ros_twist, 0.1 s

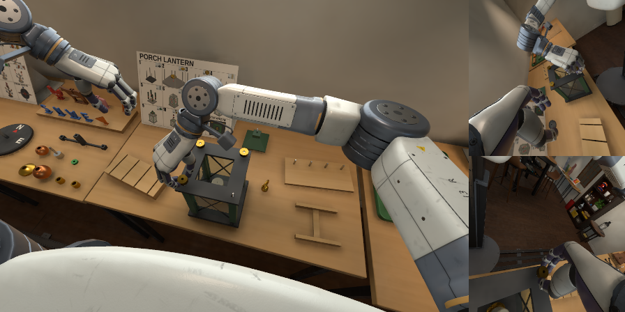R 331 206 1002, 0 0 -100, -77 64 0, 17, tips 15 29 124, 24 64 125, 6 59 125, -10 43 56, -22 41 51. L 425 394 1107, 0 0 -100, -25 97 0, 44, tips 15 -17 124, 24 -77 125, 6 -76 125, -10 -40 66, -21 -39 59. Base. Head 14 55. Camera 120 18 1455, 56 14 -82, 24 -97 0

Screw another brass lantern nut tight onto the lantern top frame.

right_twist: {linear: {x: -0.002, y: 0.014, z: -0.011}, angular: {x: 0.00, y: 0.00, z: 0.00}}
right_gripper: {position: 0.002}
right_thumb: {thumb_x: 0.000, thumb_y: 0.000, thumb_z: 0.000}
right_index: {index_x: 0.000, index_y: 0.000, index_z: 0.000}
right_middle: {middle_x: 0.000, middle_y: 0.000, middle_z: 0.000}
right_ring: {ring_x: 0.000, ring_y: 0.000, ring_z: 0.000}
right_little: {little_x: 0.000, little_y: 0.000, little_z: 0.000}
left_twist: {linear: {x: 0.000, y: 0.000, z: 0.000}, angular: {x: 0.00, y: 0.00, z: 0.00}}
left_gripper: {position: 0.044}
left_thumb: {thumb_x: 0.000, thumb_y: 0.000, thumb_z: 0.000}
left_index: {index_x: 0.000, index_y: 0.000, index_z: 0.000}
left_middle: {middle_x: 0.000, middle_y: 0.000, middle_z: 0.000}
left_ring: {ring_x: 0.000, ring_y: 0.000, ring_z: 0.000}
left_little: {little_x: 0.000, little_y: 0.000, little_z: 0.000}
cmd_vel: {linear: {x: 0.000, y: 0.000}, angular: {z: 0.00}}
head: {pan: 0.00, tilt: 0.00}
